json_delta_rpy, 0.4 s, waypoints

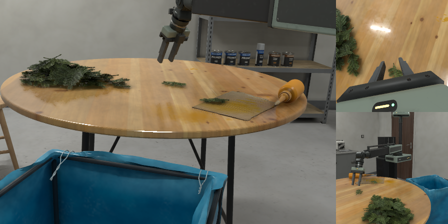R 415 -939 849, 22 -38 -90, -85 -52 1, 46. Camera 617 606 1104, -14 -95 -30, -99 13 5

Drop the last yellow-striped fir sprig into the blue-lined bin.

{"arm": {"position": {"x": 1.5, "y": -4.7, "z": 2.5}, "rotation": {"roll": -0.5, "pitch": -1.0, "yaw": -0.5}}}
